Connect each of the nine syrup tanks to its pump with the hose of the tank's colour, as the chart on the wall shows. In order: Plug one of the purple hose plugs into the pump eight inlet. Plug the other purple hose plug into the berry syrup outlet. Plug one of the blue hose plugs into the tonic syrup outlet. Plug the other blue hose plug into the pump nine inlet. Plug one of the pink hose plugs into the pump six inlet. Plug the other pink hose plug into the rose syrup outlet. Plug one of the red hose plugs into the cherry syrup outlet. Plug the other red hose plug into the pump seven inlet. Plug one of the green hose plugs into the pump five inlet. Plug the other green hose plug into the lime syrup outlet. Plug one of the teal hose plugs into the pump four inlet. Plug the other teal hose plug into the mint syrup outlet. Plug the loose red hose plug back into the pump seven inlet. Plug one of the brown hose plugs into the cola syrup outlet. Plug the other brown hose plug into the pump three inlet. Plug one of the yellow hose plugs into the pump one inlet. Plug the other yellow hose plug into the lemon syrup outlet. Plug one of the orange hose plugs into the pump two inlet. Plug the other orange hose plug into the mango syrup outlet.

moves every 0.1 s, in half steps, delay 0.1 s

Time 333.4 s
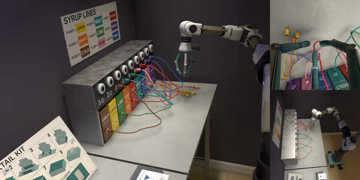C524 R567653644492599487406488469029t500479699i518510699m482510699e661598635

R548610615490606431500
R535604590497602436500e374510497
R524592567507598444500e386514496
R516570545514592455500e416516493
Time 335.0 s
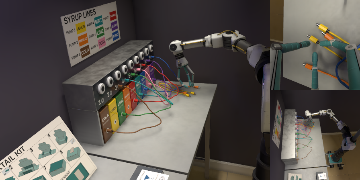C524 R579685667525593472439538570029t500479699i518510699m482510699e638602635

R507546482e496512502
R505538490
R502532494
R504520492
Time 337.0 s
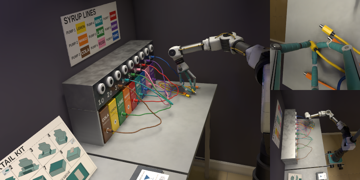C524 R583690662531589465440547565014t500481697i510505698m491504698e635604635

Ri482491492
R500486496
hold
hold
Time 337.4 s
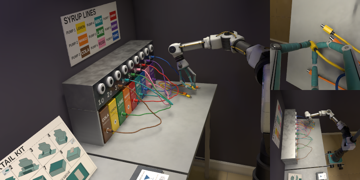C524 R583686662531589465440547565013t500481697i510505698m491504698e636603635

hold
R502496496
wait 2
R504496496
Rt500510497i481492492m518491492
R502496496
hold
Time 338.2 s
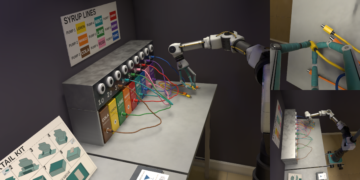C524 R583686662531588465440547565013t500481697i510505698m491504698e636603635

hold
R517498477491462522500t500518495i472486487m527486487e540498506
R536500458482424541500t500521493i469484484m530484484
R554500433477392557500
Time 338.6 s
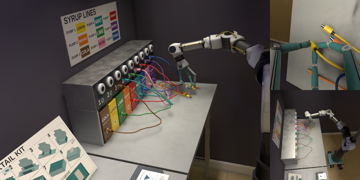C524 R583686661531589466438546563013t500482697i509505698m491504698e637603635

R561502411475382561500m531483483
R554502389479384559500
R539502366483390553500
R517502341487400547500
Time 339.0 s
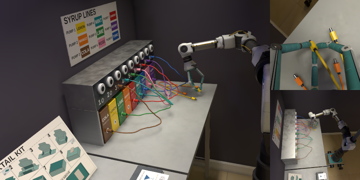C524 R591687651523593470404527510012t500482697i508505697m491504698e659605636

R494500321490410544500
R468498312494420538500e530504496
R452496311496428534500m532485483e498496502
R440496312498436532500e470488506
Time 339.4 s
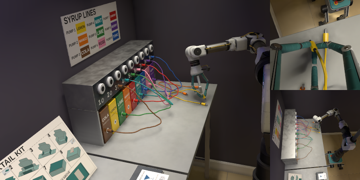C524 R591688626514596474408503460012t500482697i507505697m491504698e672608634

R432496316498442530500e443484511
R422496321501446526500e415478513
R411494329501450524500e387474512
R399490332501452522500e357470506
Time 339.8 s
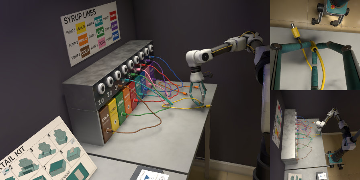C524 R581688598507597478427490433012t500482697i507505697m491504698e664606636

R393488334499456518500e340470497
R395482328499458516500e329470485
R406478321499460514500e321468468
R422470315499462512500e326466455
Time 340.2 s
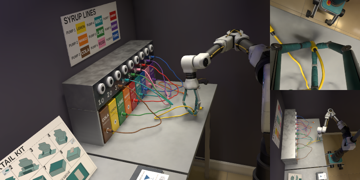C524 R567687576503598480445485418012t500482697i507505697m491504698e639600635

R436460312499464512500i472483485m533486483e339464445
R446440321499466510500e353456436
R447420337499468512500e372448429
R441390369501470514500
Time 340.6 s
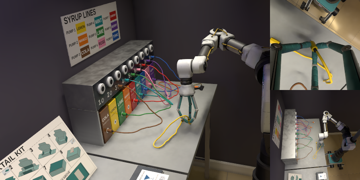C524 R554681545501598481466482408012t500482697i508505697m491504698e612594627

R431368402507470518500
R415356439516474533500
R398356468527480548500e471412444
R379372485539484562500i470484484e475414443
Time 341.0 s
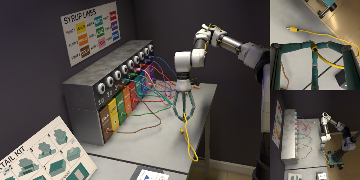C524 R545666529496598483480482404012t500482697i508504697m492504698e597583615

R362392495546486571500e469424436
R348414496552484573500e458440430
R336430495556482571500e448456425
R330444497559474561500e440474421
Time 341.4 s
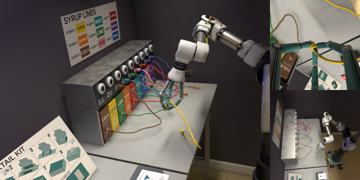C524 R521646527462593503494501400012t500482697i508504697m492505697e592570605

R324454502563466550500e436488418
R319468508572456536500e440494423
R319480518583448527500e442500423
R326494529595440515500e448502425
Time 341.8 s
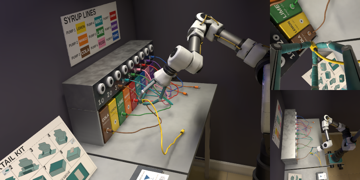C524 R492637529436574521505532405012t500482697i509504697m492505697e582567592

R342508537606434506500i469485484m531484484e454502427
R369520545616430494500e466496434
R401526549619432486500
R435526545593450487500e482506469
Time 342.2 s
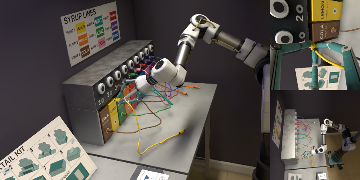C524 R468636533425558531526569433012t500482697i508505697m492505697e575566579

R462522536e486520495
R481514523
hold
hold
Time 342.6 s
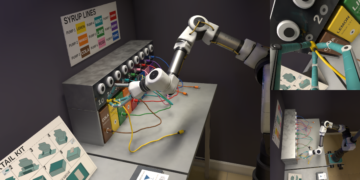C524 R457639540419547535542589480011t500482697i508505697m492504697e573567576

hold
hold
hold
hold
R500498498
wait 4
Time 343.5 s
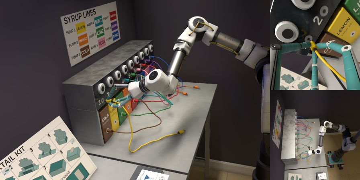C524 R456640541419546535542589481011t500482697i508505697m492504697e572568576

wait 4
R494500500500498500500
R490502501
R486502503
R488500503500498500500
R488498501
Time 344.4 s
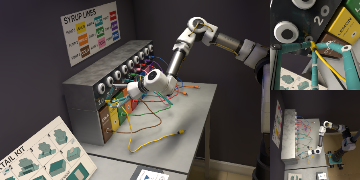C524 R455640542418546534542589481011t500482697i508505697m492504697e572569576

R490496501
R490498503
R490498503
R488498505t500519494m531484483
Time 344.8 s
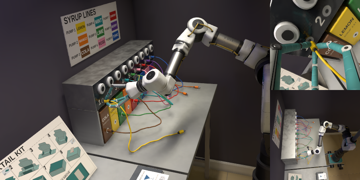C524 R453640542418546534542589481011t500483697i508505697m492505697e572569577

R486500507e493522510
R486500507
Rt500517494i470482483m531482483
hold
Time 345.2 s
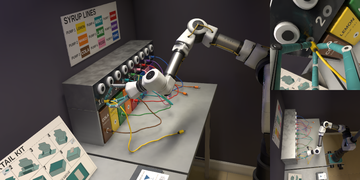C524 R453640542418546534542589481011t500484697i507507697m492506697e571571577

hold
R496500500
R506500496
R514500493
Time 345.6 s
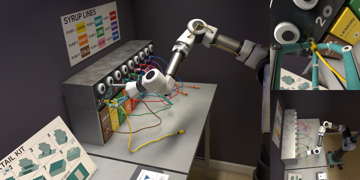C524 R453640542418546534542589481011t500484696i507506697m493506697e571571578

R519498489
R519496487
hold
hold
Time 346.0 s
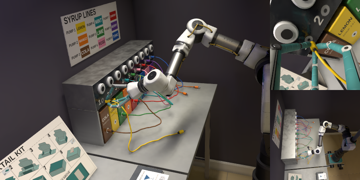C524 R455640541418546534542589481011t500483697i507505697m492505697e572571578

hold
Ri471483484
hold
hold
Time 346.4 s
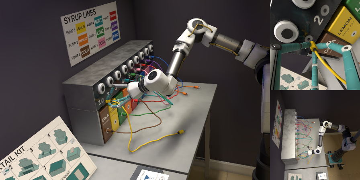C524 R455640541418546534542589481011t500482697i507505697m492504697e572570578

hold
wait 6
Ri471482484
hold
hold
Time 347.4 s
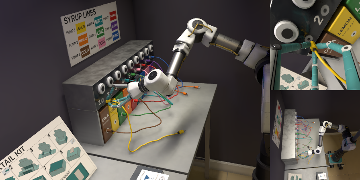C524 R455640541418546534542589481011t500482697i507505697m493504697e572570578

hold
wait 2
Rt500519494i471483484m529483483
hold
hold
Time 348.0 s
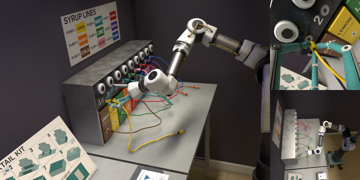C524 R455640541418546534542589481011t500482697i508504697m493504697e572570578

hold
hold
hold
hold
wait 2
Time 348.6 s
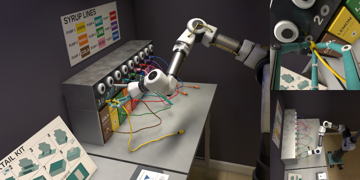C524 R455640541418546534542589481011t500482697i508504697m493504697e572570578

hold
Rm528483484
hold
hold
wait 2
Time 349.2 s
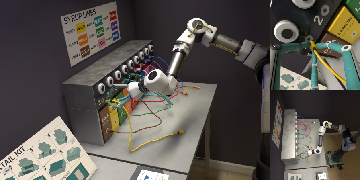C524 R455640541418546534542589481011t500481698i508504697m493503697e572570578

hold
hold
hold
hold
hold
hold
hold
hold
hold
hold
hold
Ri472483485m528483485
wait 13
Rt500521493m527482485
hold
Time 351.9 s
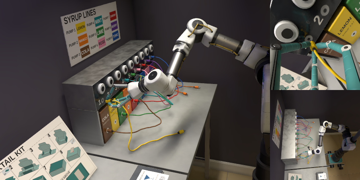C524 R455640541418546534542589481011t500481698i508503697m493503697e572570578

hold
hold
hold
hold
hold
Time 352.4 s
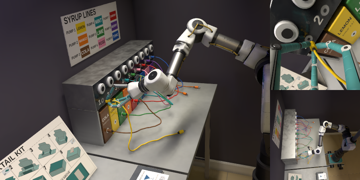C524 R455640541418546534542589481011t500481698i507503697m492502697e572570578

hold
Ri473483486m528483485
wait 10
Ri474482485
hold
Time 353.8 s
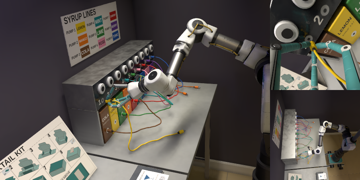C524 R455640541418546534542589481011t500481698i507503697m492502697e572570578

hold
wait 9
Rt500522492m527483486
hold
hold
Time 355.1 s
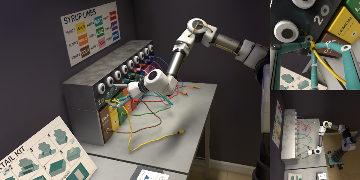C524 R455640541418546534542589481011t500481698i507503697m492502697e572570578

hold
hold
hold
hold
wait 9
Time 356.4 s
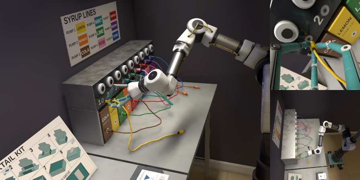C524 R455640541418546534542589481011t500481698i507503697m492502697e572570578

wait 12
Rt500523492i475482486
hold
hold
hold
hold
hold
hold
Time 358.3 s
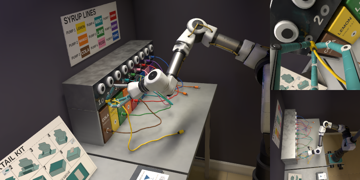C524 R455640541418546534542589481011t500481698i508503697m492502697e572570578

R502500498504500508500
R502504500509498517500
R502508500511498525500e485544511
R500508500513498527500e483560519
R498504500e487554519
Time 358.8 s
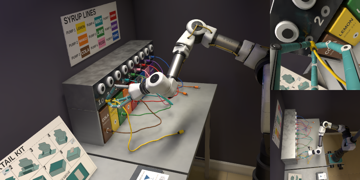C524 R455640541415540535537592484011t500481698i508503697m492502697e571573579

R494500502505500512500
R492496502
R492496502
R490496503
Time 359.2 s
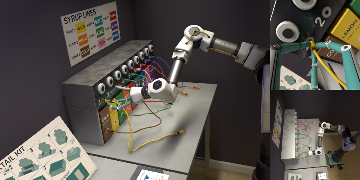C524 R454640542412531536529595488011t500481698i508503697m492502697e569579581

R490498503
R488500505
R488498505
hold
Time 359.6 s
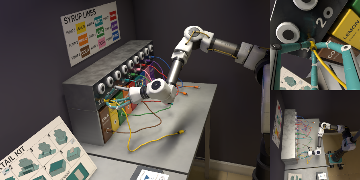C524 R453640543412531536528595488011t500481698i508503697m492503697e569580581

hold
hold
hold
hold
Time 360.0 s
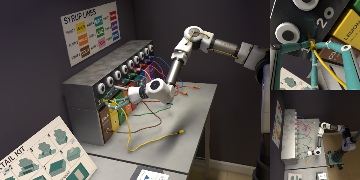C524 R452640543412531536528595488011t500481698i508503697m493503697e569580581

hold
hold
Ri474483487m526482486
Rt500526490i470481484m530480483
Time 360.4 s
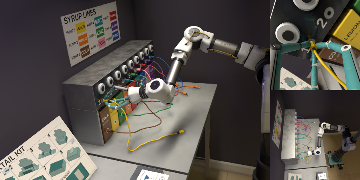C524 R452640543412531536528595488011t500481698i508503697m493503697e569580581

R494498504t500532486i464477478m536477477
R490500507i463477477m537476476
R483500511i463476476
R481500513i463475476m537475476e498518508
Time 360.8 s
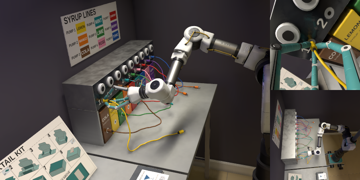C524 R451640543412531536528595488010t500483697i507504697m493503697e569580581

R479500515e497528514
R477500517e499534520
hold
Ri461477476m539477476
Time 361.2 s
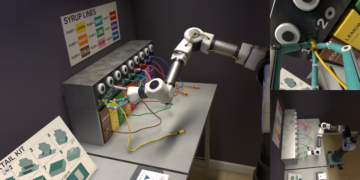C524 R450640544412531535528595488009t500483696i507505697m493504697e569583582

R492500506
R498500502
R502500496
R506500494
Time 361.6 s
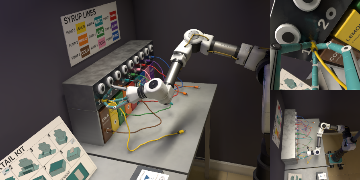C524 R450640544412530535528595488009t500484696i506505697m493505697e569585583

R506498494
R506498494
hold
hold
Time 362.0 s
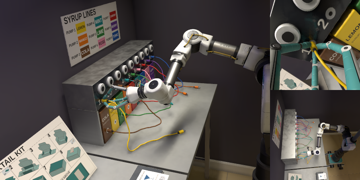C524 R450640544412531536528595488009t500483696i506505697m493504697e568584583

R502498496
R500498498t500523491i470482483m531482483
Rt500508498i489494496m511494496
Rt500499500i500500501m499500500
R498498498t500499500i501501500m499501500
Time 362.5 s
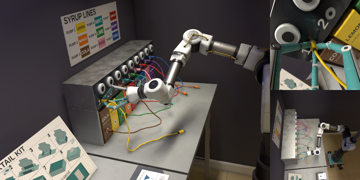C524 R450640544412531536528595488010t500483696i507505697m493504697e568584583

Rt500499500i501501500m499501500
Rt500499500i502501499m499501500
Rt500497500i503501500m498501500
Rt500497500
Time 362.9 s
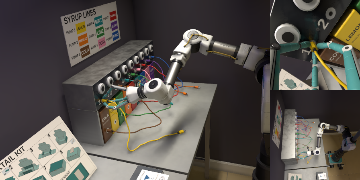C524 R450640544412531536528595488015t500480697i509507697m490506698e568584583

Ri502501500m498501500
Rt500497502i508504501m492504501
R506496496i508504501m491505501
R523490489t500499502i507504502
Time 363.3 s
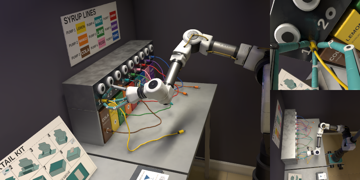C524 R450640544412531536528595488023t500477697i513508698m487508698e568585583

R543484480
R566476470t500501501i502501501
R586468461498502500500e517468511
R605462452480510499500i501500500m499500500e519468513
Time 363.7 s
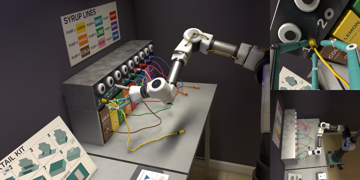C524 R454639542412531536528595488035t500476699i520512699m480512699e570583584

R619456444458520494500t500502500i498498500m501499501e521468515
R638452437435536486500t500505499i494496498m505497499e519472513
R652450436421548478500t500516495i479488493m520489493e516476509
R663460443413562471500t500502499i497499499m503498499e512480505
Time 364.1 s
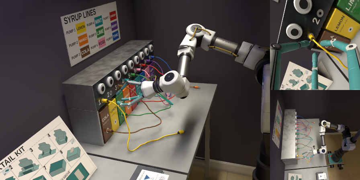C524 R472633535415539536529591469030t500478699i518510699m481511699e573578586

R671478455412574465500t500496502i506504503m495503503e512484507
R669510485414586461500m489506504e521480517
R661538515418594459500i505503502e532484536
R646566542426604456500m499501500e542482546
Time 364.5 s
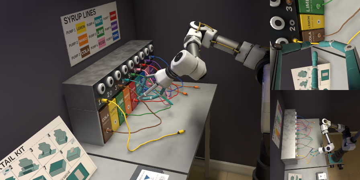C524 R495631529433565537524566429024t500480699i515509699m484509699e575575587

R631592559434612454500e539508558
R607616564444618453500e523538553
R585636563455620451500e509568551
R561646555467618450500
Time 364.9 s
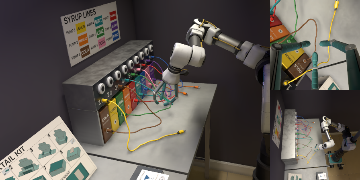C524 R519643535470590533489531405029t500479700i518511700m482511699e581574595

R542648546479616451500
R524632533491612453500
R513614523500604458500
R507584514510594472500e473550485
